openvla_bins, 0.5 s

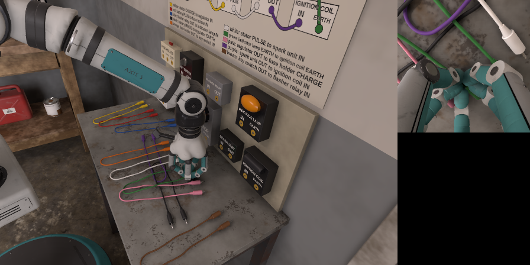R -31 119 742, -5 80 59, 95 -14 27, 10, tips 0 -12 143, 9 -3 142, 10 9 143, -10 9 144, -9 -3 141. Base. Camera 553, 5 -80 -59

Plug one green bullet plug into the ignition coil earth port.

128 128 128 128 128 128 37 128 112 137 144 123 139 138 142 139 118 143 139 112 123 139 128 128 128
